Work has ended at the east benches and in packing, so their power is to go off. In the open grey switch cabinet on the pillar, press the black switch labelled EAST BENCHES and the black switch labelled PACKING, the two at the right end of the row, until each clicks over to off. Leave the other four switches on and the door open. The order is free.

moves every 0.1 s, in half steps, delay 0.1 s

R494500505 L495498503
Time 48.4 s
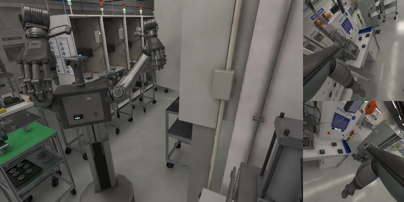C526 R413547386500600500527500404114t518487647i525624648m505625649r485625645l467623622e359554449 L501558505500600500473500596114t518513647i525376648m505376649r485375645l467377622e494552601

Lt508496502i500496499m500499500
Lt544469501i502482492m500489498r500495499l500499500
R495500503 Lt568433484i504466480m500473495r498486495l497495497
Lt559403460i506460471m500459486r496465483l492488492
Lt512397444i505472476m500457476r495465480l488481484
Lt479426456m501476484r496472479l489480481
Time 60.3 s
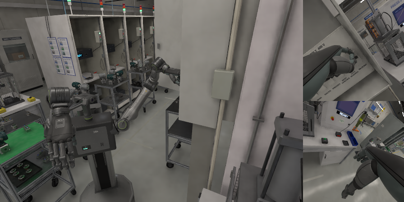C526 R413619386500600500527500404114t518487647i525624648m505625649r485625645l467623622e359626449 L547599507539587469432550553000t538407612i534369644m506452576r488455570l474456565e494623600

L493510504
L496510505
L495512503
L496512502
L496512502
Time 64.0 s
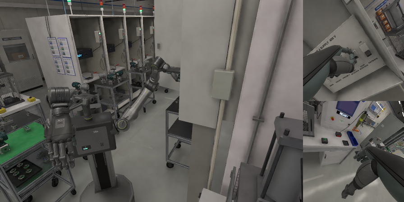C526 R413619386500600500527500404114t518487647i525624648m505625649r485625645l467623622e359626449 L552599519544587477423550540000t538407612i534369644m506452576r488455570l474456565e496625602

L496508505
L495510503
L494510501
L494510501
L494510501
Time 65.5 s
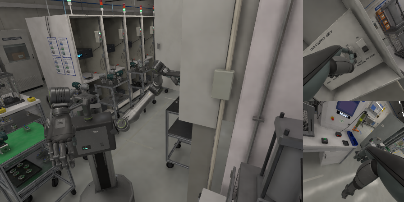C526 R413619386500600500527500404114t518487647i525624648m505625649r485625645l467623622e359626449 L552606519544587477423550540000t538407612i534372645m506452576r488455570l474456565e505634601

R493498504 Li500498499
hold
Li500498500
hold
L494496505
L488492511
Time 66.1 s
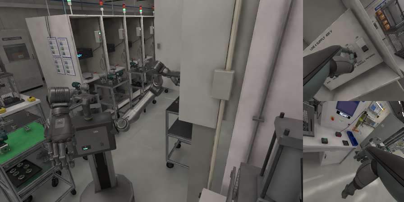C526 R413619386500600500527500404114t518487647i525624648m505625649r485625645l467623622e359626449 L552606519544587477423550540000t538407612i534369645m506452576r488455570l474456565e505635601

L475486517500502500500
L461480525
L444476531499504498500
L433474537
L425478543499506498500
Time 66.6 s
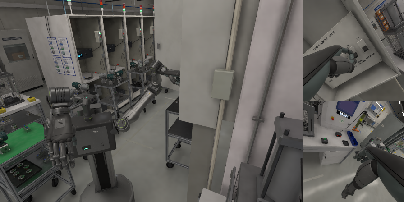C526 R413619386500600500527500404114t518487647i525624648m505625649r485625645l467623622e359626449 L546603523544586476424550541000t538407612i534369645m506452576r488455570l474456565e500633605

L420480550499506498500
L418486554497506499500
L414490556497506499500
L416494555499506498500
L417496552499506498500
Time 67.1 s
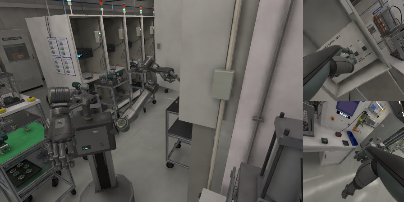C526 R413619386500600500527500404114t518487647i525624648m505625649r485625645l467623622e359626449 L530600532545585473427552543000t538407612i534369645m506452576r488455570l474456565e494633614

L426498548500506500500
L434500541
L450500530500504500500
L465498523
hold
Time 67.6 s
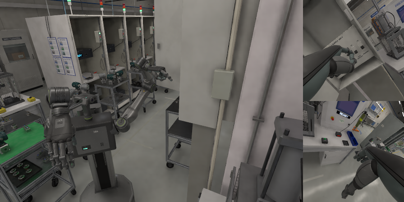C526 R413619386500600500527500404114t518487647i525624648m505625649r485625645l467623622e359626449 L518600540545585472429553545000t538407612i534369645m506452576r488455570l474456565e487635620

hold
L493498504
hold
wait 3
Lt500503505i499501500m500500502
Lt498522523i496502502m500503517r500505507l500501502
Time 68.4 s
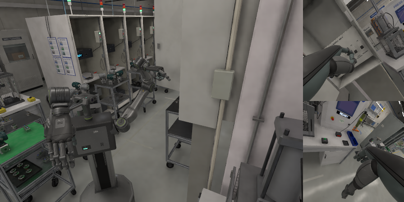C526 R413619386500600500527500404114t518487647i525624648m505625649r485625645l467623622e359626449 L516600541545585472429553546000t538407613i534369645m506452576r488455570l474456565e487634621

Lt492552536i493507504m499482554r499498541l502505521
Lt485579531i492507503m499449567r497460570l499487553
Lt484580514i495505502m498425551r497425564l493444560
Lt487554500m499448520r498430533l489421535
Lt493528495l496441506
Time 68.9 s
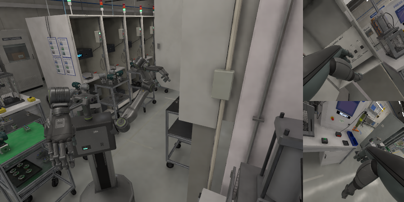C526 R413619386500600500527500404114t518487647i525624648m505625649r485625645l467623622e359626449 L516600541545585471429553546091t523494651i526376648m505395650r485405646l470425628e487634621

Lt496512497m500487499r500483498l499473494
Lr500489498l501489495
hold
hold
hold
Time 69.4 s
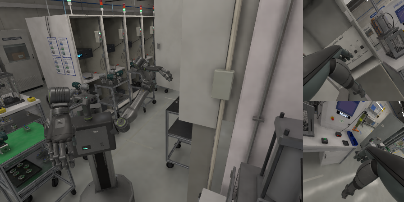C526 R413619386500600500527500404114t518487647i525624648m505625649r485625645l467623622e359626449 L516600541545585472429553546114t518513647i526376648m505375649r485375645l467380624e487634621

hold
hold
hold
hold
hold
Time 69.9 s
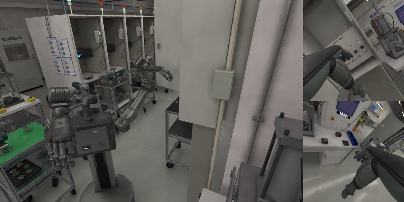C526 R413619386500600500527500404114t518487647i525624648m505625649r485625645l467623622e359626449 L516600541545585472429553546114t517513647i526376648m505375649r485375645l467380624e487634621

hold
hold
hold
hold
hold
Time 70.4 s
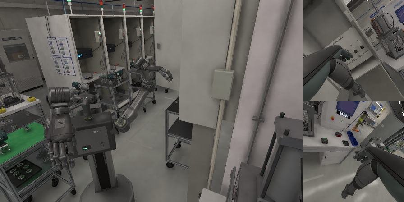C526 R413619386500600500527500404114t518487647i525624648m505625649r485625645l467623622e359626449 L516600541545585472429553546114t517513647i526376648m505375649r485375645l467380624e487634621

done
